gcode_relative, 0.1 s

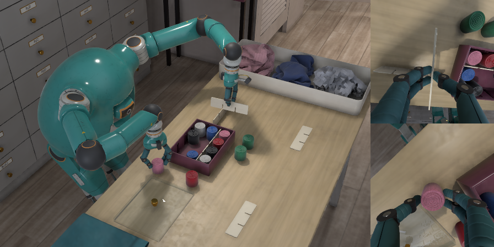R 380 -165 43, 1 1 -100, 64 77 2, 40, tips 0 -29 146, 12 28 147, -12 28 147. L 533 216 119, 0 -7 -100, 3 -100 7, 0, tips 0 8 145, 12 -7 147, -12 -7 146. Base. Camera 1045 -1312 1262, -34 71 -62, 91 41 -2

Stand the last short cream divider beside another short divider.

T1 G91 G1 X-0.4 Y0.0 Z2.7 A0.0 B0.0 C0.0 S45.9
T1 M100 (thumb) 0.0 -1.2 0.2
T1 M100 (index) 0.0 1.5 0.1
T1 M100 (middle) 0.0 1.5 0.1
T2 G91 G1 X26.8 Y3.0 Z-2.0 A-4.2 B-1.1 C8.8 S0.0
